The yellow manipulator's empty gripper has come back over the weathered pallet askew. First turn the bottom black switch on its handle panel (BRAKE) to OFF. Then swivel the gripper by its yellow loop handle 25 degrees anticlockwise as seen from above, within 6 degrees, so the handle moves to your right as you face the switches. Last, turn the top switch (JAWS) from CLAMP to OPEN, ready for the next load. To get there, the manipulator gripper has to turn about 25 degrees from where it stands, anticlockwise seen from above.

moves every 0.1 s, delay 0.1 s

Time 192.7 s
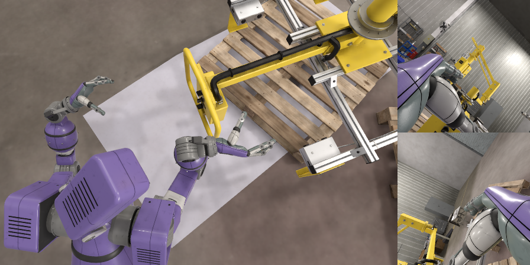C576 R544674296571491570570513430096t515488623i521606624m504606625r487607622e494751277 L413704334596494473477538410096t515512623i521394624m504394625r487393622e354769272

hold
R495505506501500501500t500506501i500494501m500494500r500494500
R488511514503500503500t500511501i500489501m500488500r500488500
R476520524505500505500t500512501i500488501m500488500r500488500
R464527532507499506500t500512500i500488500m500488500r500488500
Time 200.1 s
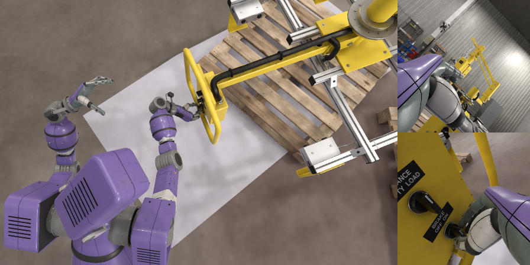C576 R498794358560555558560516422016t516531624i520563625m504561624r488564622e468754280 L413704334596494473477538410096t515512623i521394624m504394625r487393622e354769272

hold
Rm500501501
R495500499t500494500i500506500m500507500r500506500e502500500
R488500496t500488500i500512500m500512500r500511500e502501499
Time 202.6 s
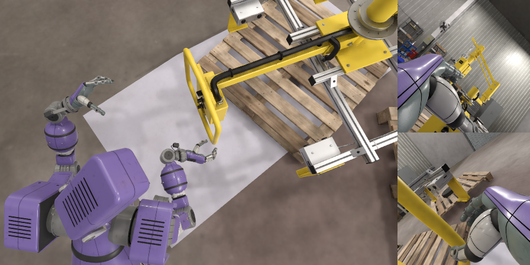C576 R515795308565534568572500431046t515516624i521577625m504578625r487578622e483780223 L413704334596494473477538410096t515512623i521394624m504394625r487393622e353769272

R526499526t500505500i500495500m500495500r500495500
R526500526r500495500e511494523
R519500520t500504500i500496500m500495500r500495500e509494518
R512500513t500503500i500496500m500496500r500496500e506496512
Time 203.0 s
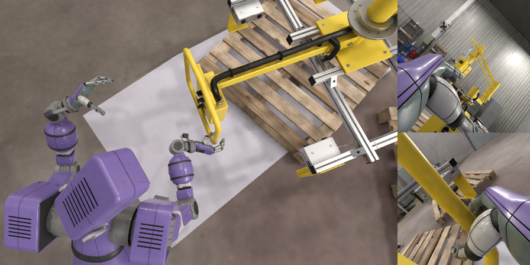C576 R526795320565534568572500431039t515520624i521573625m504573625r488574622e487778233 L413704334596494473477538410096t515512623i521394624m504394625r487393622e353769272

R506500506t500503500e503499506
Rt500501500i500499500m500500501
Rt500508499i499496500m500498500
Rt500503500i500497500m500497500r500497500
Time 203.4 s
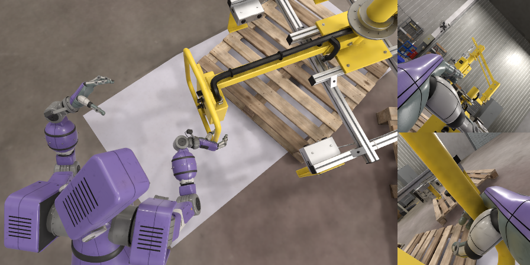C576 R529795323565534568572500431032t515523624i521570625m504570625r488570622e489777236 L413704334596494473477538410096t515512623i521394624m504394625r487393622e354769272

R500500500t500503500i500496500m500494499r500495500
Rt500501501i500497500m500496500
Rt500502500
Rt500503500i500498500
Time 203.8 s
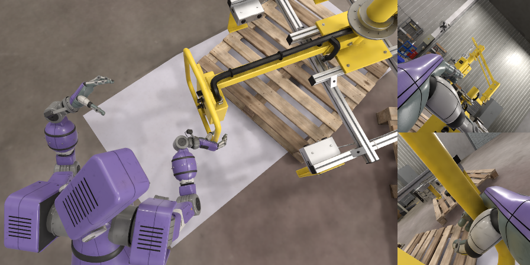C576 R529795323565534568572500431023t515527624i521565625m504565625r488565622e489777236 L413704334596494473477538410096t515512623i521394624m504394625r487393622e354769272

Rt500510498i500494499m500497499
Rt500503500i500497500m500497500r500497500
R502500499t500502500i500496500m500495500r500495500
R505500497t500500501i500497500r500495500
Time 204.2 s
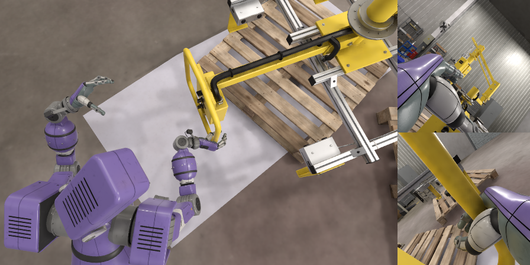C576 R529795323565534568572500431013t515534623i521561625m504562625r488564622e489777236 L413704334596494473477538410096t515512623i521394624m504394625r487393622e353769272

R508500493t500502501i500497500m500496500r500496500
R509500489
R512500484t500503499m500499500r500495500
R516500480t501510497i500496499m500499499
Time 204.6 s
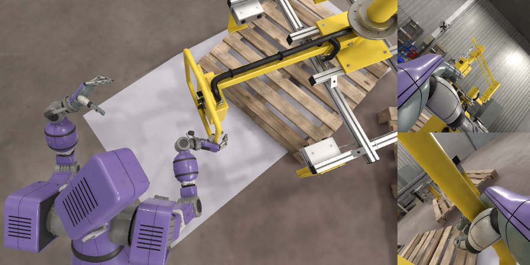C576 R532795321565534567572500430010t515532625i521558625m504558625r488558622e490777234 L413704334596494473477538410096t515512623i521394624m504394625r487393622e353769272

R518500478t502517494i500492497m500497498
R520500477t502518493i499491496m500496498
R522500476
R524500474t501504499i500496499m500499500r500498500e518493474
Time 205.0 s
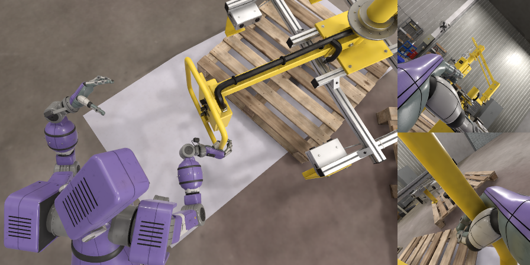C576 R538795312565534567572500430000t516544621i521553624m504555623r488554622e494777224 L413704334596494473477538410096t515512623i521394624m504394625r487393622e353769272

R525500473t500494503i500501501m500502502e519491473
R527500472t500492503i501502501
R528500472t500493503i500503501m500503501r500505500
R529500472t500495502
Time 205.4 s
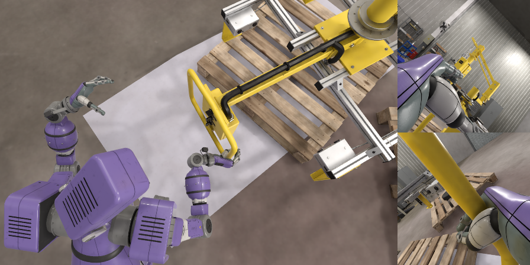C576 R548795301565534568572500431000t515540623i521555624m504556625r488553622e501774213 L413704334596494473477538410096t515512623i521394624m504394625r487393622e353769272

R530500472t500497502
R531500473e517484475
R531500473e516482477
R531500475t501501499e514483479
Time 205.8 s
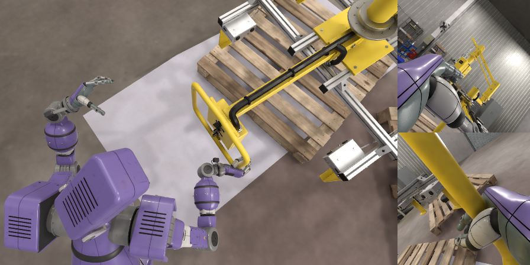C576 R561795289565534568572500431008t515534625i521557625m504557625r488558622e508768202 L413704334596494473477538410096t515512623i521394624m504394625r487393622e353769272

R529501476
R528501477t501501499
R527500479
R527500481t500501500
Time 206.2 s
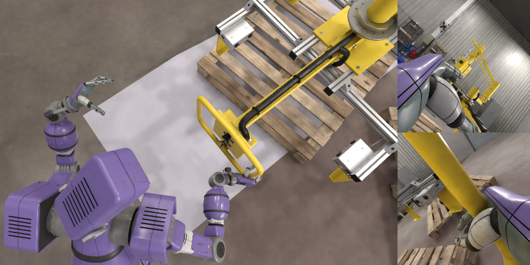C576 R574795279565534568572500431007t515535625i521557625m504557625r488558622e513761194 L413704334596494473477538410096t515512623i521394624m504394625r487393622e354769272

R526500482
R524500484500499500500e509487491
R521500486t499501499e509488493
R519499488t499501500e507490495
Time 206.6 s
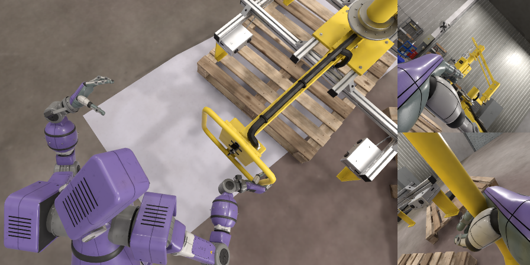C576 R585795271565534568572500431006t516536625i521557625m504557625r488558622e516756190 L413704334596494473477538410096t515512623i521394624m504394625r487393622e354769272

R517500489
R515500491
R512500493
R509500494
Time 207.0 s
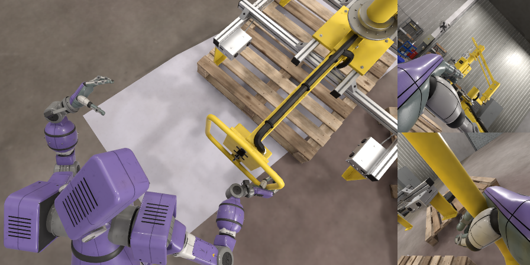C576 R593795266564534569573500432006t515536625i521557625m504557625r488558622e519753188 L413704334596494473477538410096t515512623i521394624m504394625r487393622e354769272

R506500496t501500500
R504500498
hold
hold
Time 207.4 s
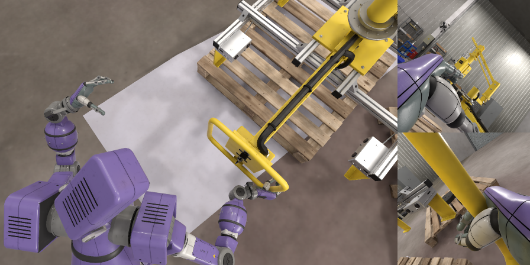C576 R596795265564534569573500432006t515537625i521557625m504557625r488558622e519752187 L413704334596494473477538410096t515512623i521394624m504394625r487393622e354769272

hold
Rt499493499i500506500m500506500r500506500
Rt499486499i500512500m500511500r500511500
Rt500484499i500513500m500513500r500512500
Rt500491500r500508500
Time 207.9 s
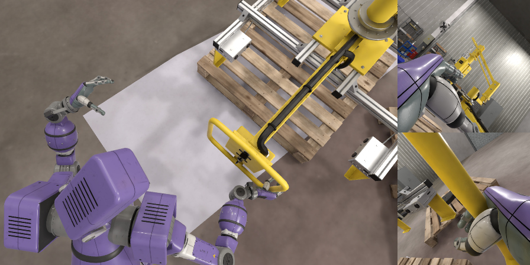C576 R596795265564534568573500431023t515527624i521565625m504565625r488566622e519752187 L413704334596494473477538410096t515512623i521394624m504394625r487393622e354769272

hold
Rt500501501
R497500497t500496500i500506500m500505500r500506500
R491500490t500495500m500506500r500507500
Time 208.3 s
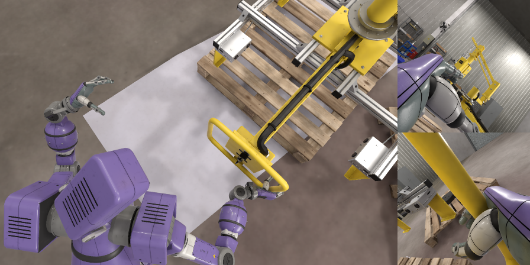C576 R596795264564534568573500431035t515522624i521571625m504572625r487572622e519752187 L413704334596494473477538410096t515512623i521394624m504394625r487393622e354769272

R481500481
R471501471
R466498469499500499500e481491469
R464493474497500496500e482490472
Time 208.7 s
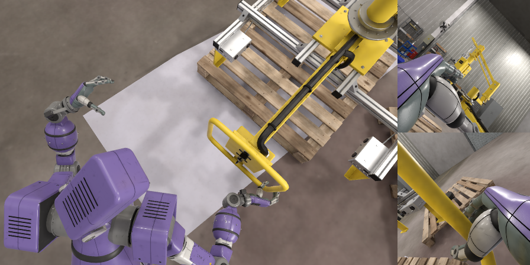C576 R586795255564535568573500431045t515517624i521577625m504577625r487578622e514750179 L413704334596494473477538410096t515512623i521394624m504394625r487393622e354769272

R467489485494499492500
R474487497489498487500
R480487506486498483500t500505500i500496500m500496500r500495500
R482486509485498481500
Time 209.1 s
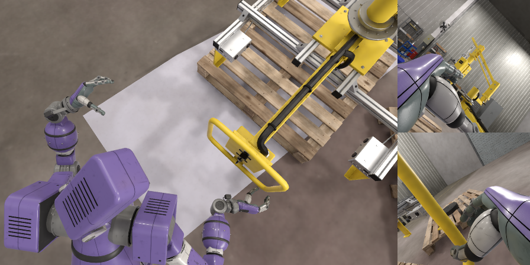C576 R573790249568534565572481434045t515517624i521577625m504577625r487578622e508748171 L413704334596494473477538410096t515512623i521394624m504394625r487393622e353769272

R482485510484498481500t500505500i500496500m500496500r500494500
R482485510484498482500t500504500i500496500m500496500r500494500
R483485511484497482500i500496500m500496500e506502507
R484486510485497482500t500503500i500496500m500496500e507500507
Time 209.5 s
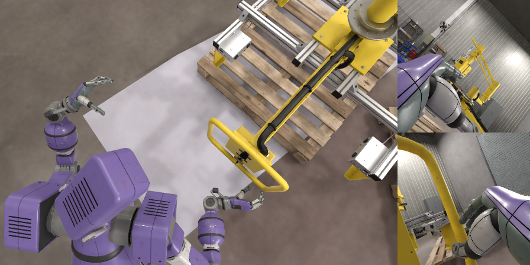C576 R565784253575528560564447445034t515523624i521571625m504572625r487570622e508751173 L413704334596494473477538410096t515512623i521394624m504394625r487393622e353769272

R484486510485498482500t501504499m500499500e506500506
R483485511484498481500t500501500m500499500
R484486510484497482500t500504500i500498500m500499500
R485486510485497482500t501511497i500493498m500496499
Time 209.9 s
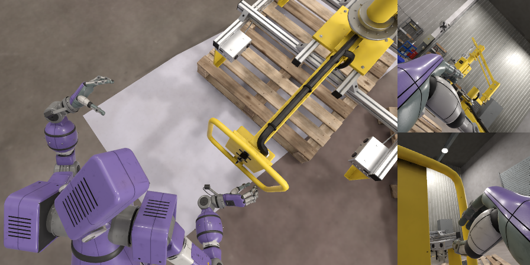C576 R558777257580521556547420462028t515526624i521568625m504569625r487569622e511751176 L413704334596494473477538410096t515512623i521394624m504394625r487393622e354769272

R484485511485497481500t500501500i500499500m500499500
R485485511485498482500t500496501i500503501
R485485511484498482500t499493502
R484486511484497482500e513489503
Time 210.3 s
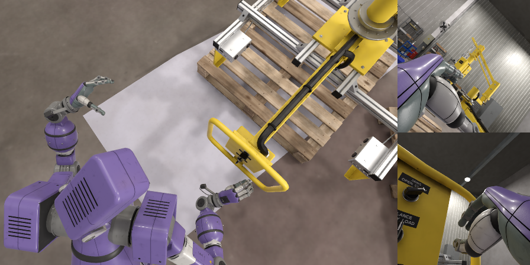C576 R552770262583511555523404484025t515528624i521567625m504568625r487569622e514749177 L413704334596494473477538410096t515512623i521394624m504394625r487393622e354769272

R485486511484497482500
R486485511484498482500
R486485511485498482500
R485485511485497482500
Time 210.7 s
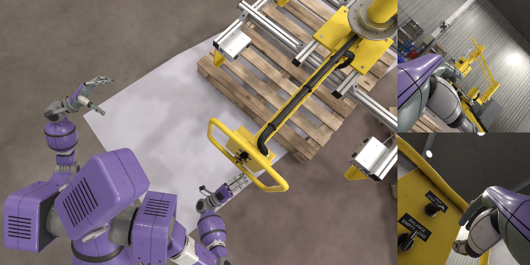C576 R545763267583502556496400509027t515526624i521568626m504568625r487569622e519744178 L413704334596494473477538410096t515512623i521394624m504394625r487393622e354769272

R485485512484497482500
R486485512484498482500e517478504
R488486512487498485500
R489486512492498491500
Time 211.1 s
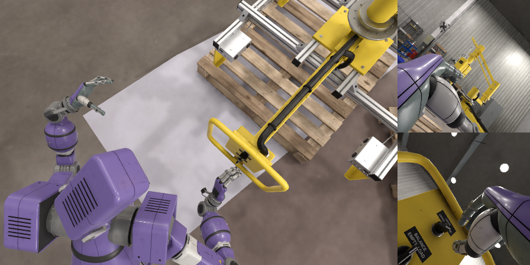C576 R538756272580493560470410531027t515526624i521568626m504568625r487569622e525736179 L413704334596494473477538410096t515512623i521394624m504394625r487393622e354769272

R492489509497499496500
hold
R500499501500500500500
hold
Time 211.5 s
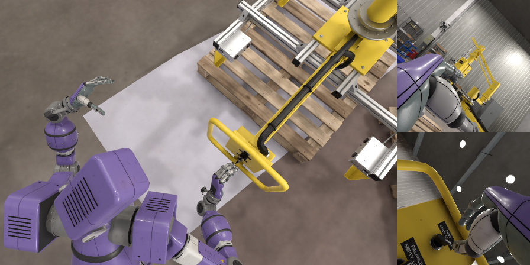C576 R536753275579492561464413535027t515526624i521568626m504568625r487569622e527733180 L413704334596494473477538410096t515512623i521394624m504394625r487393622e354769272

hold
R507501508t500502500i500498500r500498500
R514502516t501508499i500495499m500499500
R518501520t500502500i500498500m500500501
R520501520t500506499i500496499m500498500r500496500
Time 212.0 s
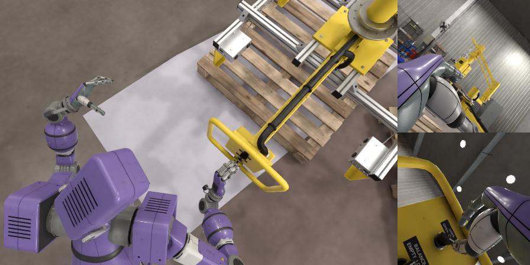C576 R539753278579492561464413535024t515528624i521566625m504568625r488567622e528734182 L413704334596494473477538410096t515512623i521394624m504394625r487393622e354769272

R516500516t499500500i500499500r500497500
R510500511t500499500m500499500r500497500e505501509
R505500505500501500500t501506498i500496499m500498499
Rt500500501i500499500m500498500
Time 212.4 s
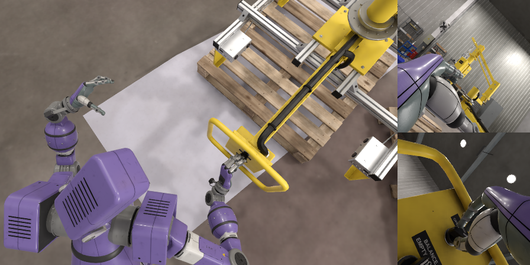C576 R545753285579491561464413534019t515531624i521564625m504566625r488564622e530736187 L413704334596494473477538410096t515512623i521394624m504394625r487393622e354769272

R500500500t500501500m500499500
Rt500506498i500497499m500498499r500496500
Rt500502500i500497500m500497500r500494500
Rm500496501r500494500
